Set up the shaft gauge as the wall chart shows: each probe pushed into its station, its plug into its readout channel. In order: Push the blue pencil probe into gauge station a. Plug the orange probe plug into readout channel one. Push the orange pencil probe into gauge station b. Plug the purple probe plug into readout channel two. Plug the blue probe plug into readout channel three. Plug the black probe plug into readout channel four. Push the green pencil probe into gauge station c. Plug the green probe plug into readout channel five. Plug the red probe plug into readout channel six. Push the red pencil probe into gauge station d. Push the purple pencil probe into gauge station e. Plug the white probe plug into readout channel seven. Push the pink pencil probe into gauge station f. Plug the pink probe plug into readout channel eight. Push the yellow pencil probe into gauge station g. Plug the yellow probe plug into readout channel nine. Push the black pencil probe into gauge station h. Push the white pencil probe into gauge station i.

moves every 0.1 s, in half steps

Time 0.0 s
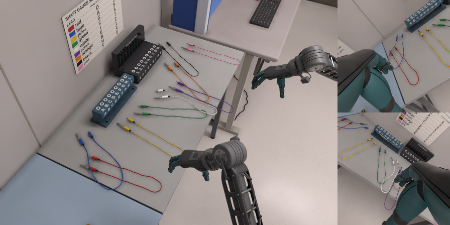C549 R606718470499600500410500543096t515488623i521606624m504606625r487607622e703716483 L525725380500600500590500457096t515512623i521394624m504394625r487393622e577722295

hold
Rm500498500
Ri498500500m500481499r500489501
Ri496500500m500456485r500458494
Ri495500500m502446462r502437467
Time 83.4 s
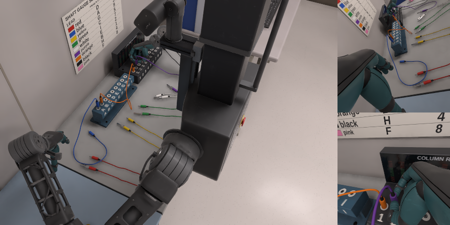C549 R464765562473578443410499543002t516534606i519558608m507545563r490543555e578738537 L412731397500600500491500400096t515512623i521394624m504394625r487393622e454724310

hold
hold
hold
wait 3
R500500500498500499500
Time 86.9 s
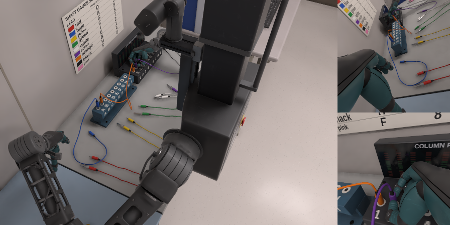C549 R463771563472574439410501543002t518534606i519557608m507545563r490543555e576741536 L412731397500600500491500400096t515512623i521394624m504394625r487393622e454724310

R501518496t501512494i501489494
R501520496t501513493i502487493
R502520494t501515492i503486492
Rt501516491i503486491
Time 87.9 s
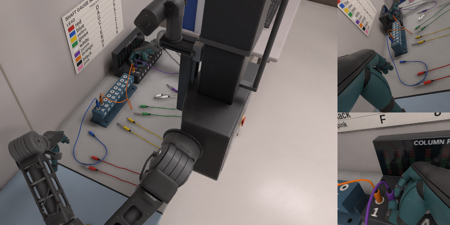C549 R463772563472575440410500543002t519534606i519557607m507545563r490543555e576742535 L412731397500600500491500400096t515512623i521394624m504394625r487393622e454724310

R501508496t501512494i502489494
Rt500504498i500496498
Rt500499500i499501500
Rt500496501i498503500
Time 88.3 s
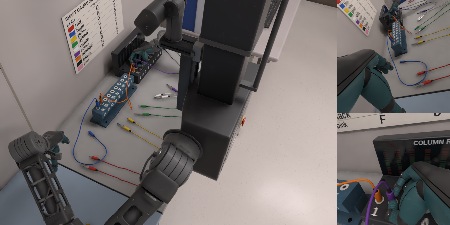C549 R464772563472575440410501543002t519534606i519557608m507545563r490543555e576741535 L412731397500600500491500400096t515512623i521394624m504394625r487393622e454724310

Rt500494501i499505500
Rt499493501i498508500m500499505r500497503
Rt499497500m500499506r500498508
Rm500500506
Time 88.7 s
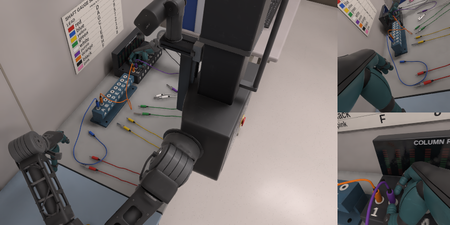C549 R464772563472575440410501543012t518527607i518565608m507544567r490540557e576741535 L412731397500600500491500400096t515512623i521394624m504394625r487393622e454724310

R501506496m500500506r500502510
R503500497m500500505r500501510
R504492495t500501500r500501509
R503492497m500500502r500501506
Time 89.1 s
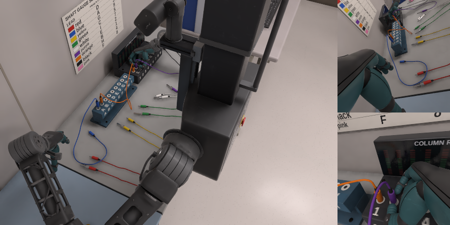C549 R464771563472575440410501543012t518527607i517566608m507544573r490540569e577741536 L412731397500600500491500400096t515512623i521394624m504394625r487393622e454724310

Rr500500499
Rr500499496
Rr500499495
hold
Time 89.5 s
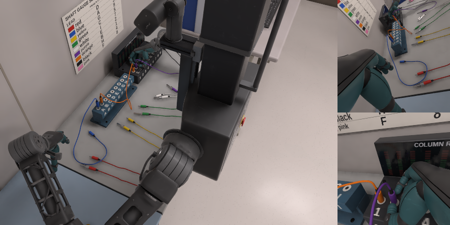C549 R464771563472574439410501543011t518528607i517566608m507544574r490540567e577741536 L412731397500600500491500400096t515512623i521394624m504394625r487393622e454724310

R497494497507500499500
R495490496514500497500t500505500i501495500
R497494497512500498500
Ri501495500
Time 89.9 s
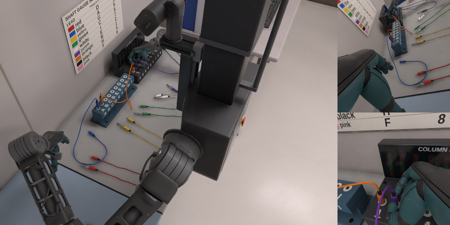C549 R464769562473578444410500543008t518530607i518563608m507544574r490540566e578740536 L412731397500600500491500400096t515512623i521394624m504394625r487393622e454724310

Ri500495500
Rt500501500i500495500
Rt500502500i500501500
Rt500499499i500499499
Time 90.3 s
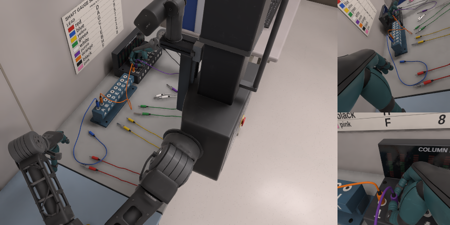C549 R464770562473579445410499543003t518533607i518559608m507544574r490540566e578740536 L412731397500600500491500400096t515512623i521394624m504394625r487393622e454724310

Rt500505496i501493496m500500499r500500499
Rt501511494i502487493m500500497r500500497
Rt502514492i504484491
Ri503485491m500500497r500500497
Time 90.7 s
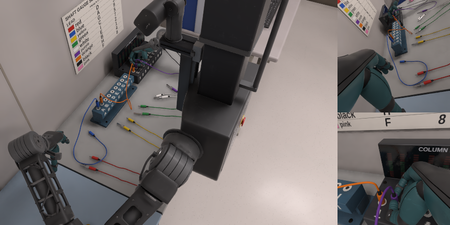C549 R463770562473579445410499543001t518534606i518558608m507544572r490540564e578740536 L412731397500600500491500400096t515512623i521394624m504394625r487393622e454724310

Rt502514492i504484490m500500497r500500497
Rm500500497r500500497
Rm500500497r500500497
Rt502514492m500500497r500501497
